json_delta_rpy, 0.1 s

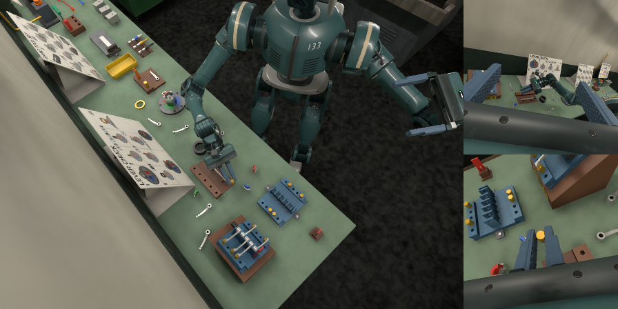R 569 -95 112, 49 58 -65, 76 -65 0, 13. L 413 305 501, 44 -89 -7, -87 -45 22, 110. Base. Camera 888 92 1062, -39 -21 -90, -33 94 -7

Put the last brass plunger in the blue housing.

{"right": {"position": {"x": 3.8, "y": 21.5, "z": -2.0}, "rotation": {"roll": -0.1, "pitch": 0.1, "yaw": 0.2}, "grip": 0.00}}
